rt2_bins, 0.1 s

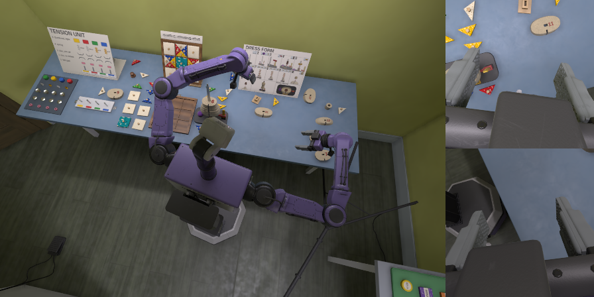R 439 -348 249, 6 71 -71, 100 -9 0, 81. L 573 35 427, 41 -9 -91, -22 -98 0, 89. Base. Camera -145 -151 1331, 33 14 -93, 39 -92 -1

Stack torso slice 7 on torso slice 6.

0 128 128 128 128 128 128 37 128 128 128 128 128 128 0 128 128 116
